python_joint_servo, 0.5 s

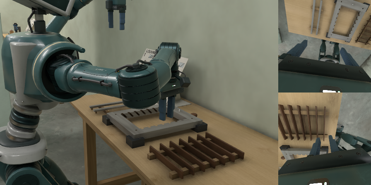R joints 109 78 -99 125 -81 96 -58, 349 -322 991, 0 0 -100, -96 -26 0, 28. L joints 131 38 -90 87 124 -115 57, 404 189 1242, 0 0 -100, 0 -100 0, 110. Torso joints 367. Base. Camera -176 -1083 1344, 46 84 -29, 88 -48 1
right.servo_j([1.894, 1.354, -1.721, 2.174, -1.415, 1.670, -1.016])
right.gripper.move(0.028)
left.servo_j([2.292, 0.659, -1.579, 1.516, 2.157, -2.010, 0.990])
left.gripper.move(0.110)
torso.move(0.367)
base.move(0.000, 0.000, 0.000)

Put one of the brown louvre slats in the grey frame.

right.servo_j([1.797, 1.379, -1.772, 2.188, -1.526, 1.562, -0.777])
